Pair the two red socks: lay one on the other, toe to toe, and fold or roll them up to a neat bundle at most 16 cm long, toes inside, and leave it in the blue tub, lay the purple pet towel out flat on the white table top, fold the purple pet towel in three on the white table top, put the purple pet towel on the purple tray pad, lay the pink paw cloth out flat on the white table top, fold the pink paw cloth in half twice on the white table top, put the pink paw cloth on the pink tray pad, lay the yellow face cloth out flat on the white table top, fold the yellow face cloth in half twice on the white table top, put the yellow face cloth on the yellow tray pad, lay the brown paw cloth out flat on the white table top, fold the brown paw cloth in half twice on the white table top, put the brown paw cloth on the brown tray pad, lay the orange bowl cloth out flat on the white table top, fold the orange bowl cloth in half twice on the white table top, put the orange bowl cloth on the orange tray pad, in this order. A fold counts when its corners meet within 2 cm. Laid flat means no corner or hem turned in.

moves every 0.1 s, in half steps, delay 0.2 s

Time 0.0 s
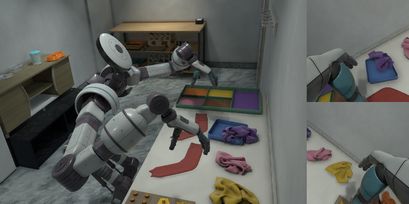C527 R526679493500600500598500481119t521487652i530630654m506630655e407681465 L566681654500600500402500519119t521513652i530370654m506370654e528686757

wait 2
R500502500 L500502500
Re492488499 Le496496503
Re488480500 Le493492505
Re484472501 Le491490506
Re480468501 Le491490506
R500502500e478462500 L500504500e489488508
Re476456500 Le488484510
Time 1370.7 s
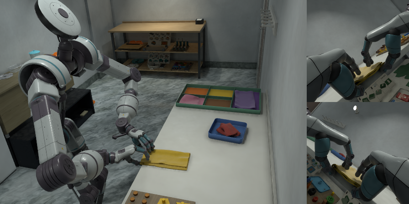C527 R467751567569571513569429514028t522534653i529583655m506582654e396673457 L474751588552571452449571549027t522466653i530418655m506419655e445689734

R497494496t500504500i500495500m500495500 L498496502t500497500i500505500m500505500
Rt500504500i500495500m500495500 L500496502t500496500i500505500m500505500
R502496498t500505500i500494500m500495500 L503496504i500505500m500506500
Rt500505500i500494500m500495500 L505498503t500495500i500505500m500506500
R504498497t499505500i500494500m500495500 L506498501t500495500i500505500m500506500
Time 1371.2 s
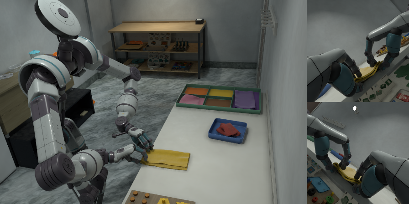C527 R467749566569571513569429514012t522542654i529573655m506574655e396672456 L474749589552571452449571548012t522459653i530426655m506426655e444688735

R504498497t499500500i500494500m500495500 L506498499t499495500i500505500m500506500
Ri500493499m500495500 Lt499495500i500506500m500506500
Ri500492499m500494500 Lt499499499i500507499m500507499
Ri500493499m500494500 Li500508499m500507499
Rm500494500 Lt500493498m500503498
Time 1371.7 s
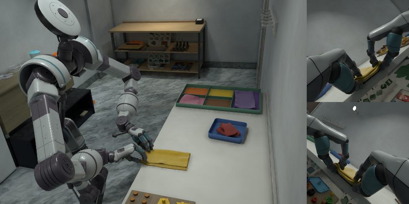C527 R468749566569571513569429513006t522541654i530566656m506567655e396672456 L475749589552571452449571548005t522458655i530431656m506433656e445688736

Rt500512497i500493497m500497498 Lt500486497i499507498m500503498
Rt500513497i500493498 Lt500484497i499506497m500503498
Lt500487497i499505497m500504498
hold
hold
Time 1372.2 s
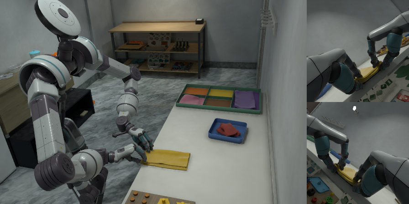C527 R468749566569571513569429513003t522541654i530565656m505564654e396672456 L475749589552571452449571548004t522457655i530433656m505434656e445688735

R508492497500500502500 L508492501500500502500t500488497
R513484494501500506500 L514484500501500506500
R522474488502500510500 L524474498504500510500e523474502
R532468486504500513500 L535468494504500513500
R536468488505500519500t500513496i499492497m500498499e509450480 L539468491507500519500t499487496i500507498
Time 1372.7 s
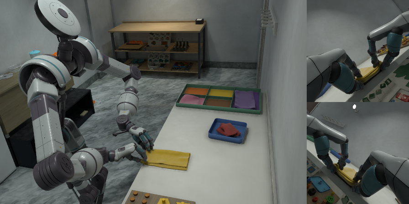C527 R470745565567573514572432513002t522541654i530564655m506563654e396669455 L477746589549573452446568549003t523457655i530433655m505435655e447685736

R540466487506500523500 L541466491508500523500t500486496i500508498m501505498
R540464487506500525500t500514496i499491497m501497499 L541462491508500523500t500485496i499509497
R536468488506500525500t500515496i499490496 L539466491506500525500
R536466488506498525500t500516496i499489496 L539466489506500525500t500483495i499510497m500505498e549444489
R538468485506500525500t500517495i499489496m500497499 L539466489508500525500t500482494i500510496m500506497
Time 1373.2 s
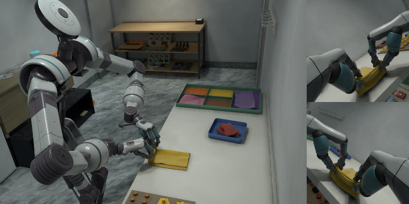C527 R479738562551584518584447509002t522542654i530564655m506563654e398656451 L486738586533584457434553553003t523457655i530433655m506435655e456675735

R538470485507500527500t501517495i499488496e521440490 L539468491508500525500t500481494i500511496
R536474488507500527500t501518494i499487495m500496498 L539472493509500527500t500480494i499511496m500507497
R536476488507500527500t501520494i499486495m500495498 L539476493509500527500t500479493i499512496
R536482488507500527500t501521493 L539480491509500527500t501478493m501507497
R536486486506500525500t501523493i499487495e529446503 L539486491509500527500t501477492i499513495
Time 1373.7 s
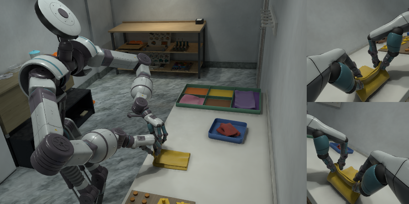C527 R487732560533591524593465506001t522541655i530563655m506562654e402645449 L494732584515591462424536555002t522457655i530434655m505436655e466663732

R536488486506500525500i500486495m501495498 L539488491508500525500t501476492i499513495m501507497
R536490486507500527500t502525492i500485494 L539490491508500525500t501475492i499514495e543432468
R534494488507498527500t502526492m501494498 L537494493509500527500t501474491i499514494m501508496
R536494488506498525500t501526491i498484494m500494497 L541492491509500527500t501473491i499515494
R540496487506500525500t501527490m500493496 L541496491508500525500t502471490m501509496
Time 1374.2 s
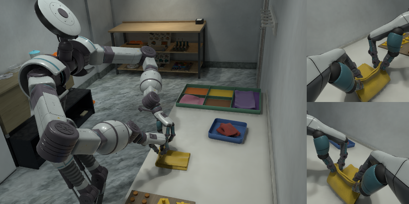C527 R496729557509595531599489505000t523542655i532563655m506562654e412630450 L503729581491595469418511557001t522458655i531436655m506436655e479645723

R544502486507500527500t501528490i497483493 L545504490508502525500i498515494
R546510486507500527500t501530489i496484493m501493496e556448531 L549510489508502525500t502470489i497516493
R548518483507500527500t501531489i495484493e555460535 L553516489508500525500t502469489
R548524482506500525500t501531488i495483492m501493496e558468539 L553524489510500525500t503468488i500517492m500510495
R548524482506500523500t503531488i499480491e556474541 L553524489510500523500t503467487i501518492
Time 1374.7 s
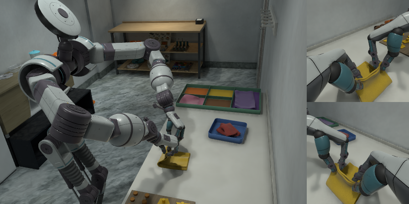C527 R506731555487592537599512505000t522543654i529563655m506561653e425618458 L514731578470592475419489557001t521457655i528436655m506436655e488632710

R544530482504500522500t504532488i501479491m500492497e547496534 L545528490508500521500t503466487m501510495
R540528487503500516500t502533487i496479491e530522523 L541526491505500517500i497518492
R532530488502500514500t501534487m500492496e516544511 L533530494504500513500t503465486i497519492m502511495
R525526490502500510500t501535486i495479491m501492496 L526526496504500510500t503464485i498520491
R519520491501500508500t502536485i495479490e502538502 L520520499503500506500t504463485m501511494
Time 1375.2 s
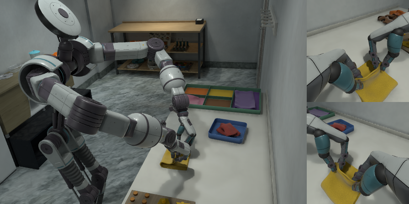C527 R517738552471586541596529506000t524543655i533562655m505560653e435619465 L524738575454586480422471556000t521457655i526436655m506436655e493631697

Rt502537485i496478490m502492496 L512510500t504462484i500521490m501512494
Ri498477489 L504504501500500502500t502461484
hold
Rm500491495
hold
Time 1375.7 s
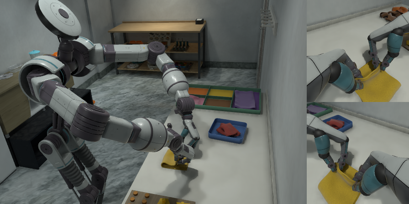C527 R519740551469585542595532506000t523543655i531563655m507560654e436624465 L527741574451585481423468556000t522457655i530436655m505437655e494634695

R499502496
hold
R501502496 L504502501
R506504497 L506504501
R511506494502498502500 L510506500502500502500e502500487
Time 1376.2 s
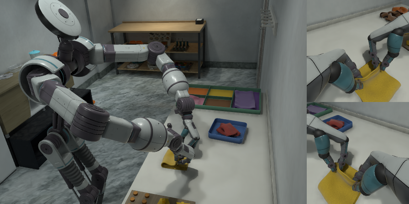C527 R519741551469585542595532506000t523544654i531564655m506560654e436624465 L527741574451585481423468556000t522457655i530436655m505437655e494634695

R515508493503500504500 L514508500503500504500
R519510491501500506500 L520510497503500504500
R517516491 L518514497501500506500
R517514493501500504500 L520512497501500506500
R515512493501500504500 L518510499
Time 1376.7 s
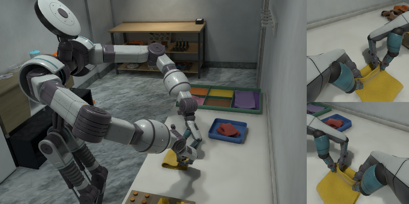C527 R523743550466584543593535506000t523544654i531563655m506560654e437627467 L530743573449584482424465555000t522457655i530436655m505437655e494636692

R511512492501500506500 L512510500503500504500
R509508492 L510508500
R505506493 L508504501
hold
hold
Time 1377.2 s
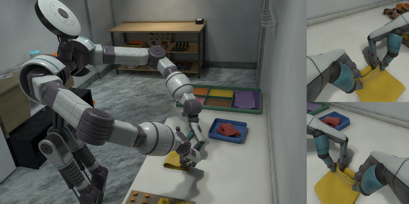C527 R526745549463582544592538506000t523544654i531563655m506560654e439632469 L533745572446582482425462555000t522457655i530436655m505437655e495640688

R498496498 L501496504
R496492499 L499492504
R493486497500498498500 L497486505500500498500
R493482497499498496500 L496482503499500496500
R493478497499500496500e495476493 L496478503499500496500e502476510
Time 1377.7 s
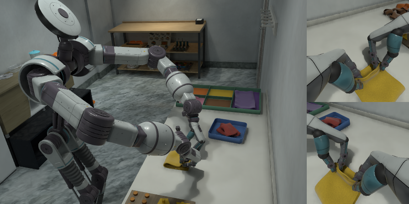C527 R526744549464582544592538506000t523544654i531563655m506560654e439631469 L533744573446582482425463555000t522457655i530436655m505437655e495640688

R496476499497500496500 L499474504499500496500
R500474498497500494500 L501474504499502494500
R500474498497500492500 L502474502497502492500
R501476496496500490500 L504476501496500490500
R505478495498498490500 L506478501498500490500
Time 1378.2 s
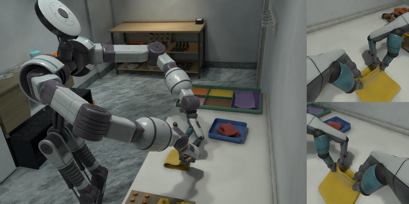C527 R525737549468585543594532506000t523544654i531563655m506560654e437625467 L532737573450585481423468556000t522457655i530436655m505437655e495634692

R511482494499498492500 L512482500499500492500
R515488491497500494500 L518488499499500494500
R515494493497500496500 L518494499499500496500e501492496
R513498494t503537485 L514496500
R507500495500500498500 L508498501500500498500
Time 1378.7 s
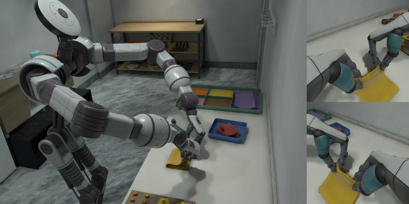C527 R528733548474587541596526505000t523544654i531564655m506560654e436622466 L536733572456587479421474556000t522457655i530436655m505437655e495630692

hold
hold
hold
hold
R500506498500500502500 L502506502500500502500
